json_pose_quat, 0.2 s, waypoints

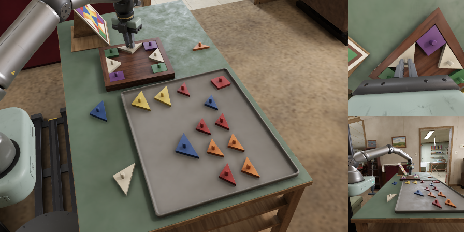R 534 498 47, 0 0 -100, 76 -65 0, 11. Base. Camera 395 -687 800, 18 68 -71, 95 -29 -5
{"arm": {"position": [0.534, 0.498, 0.047], "rotation": [0.001, -0.909, -0.418, 0.000], "gripper": 0.011}, "base": [0.000, 0.000, 0.000]}

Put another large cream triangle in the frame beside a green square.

{"arm": {"gripper": 0.028}}
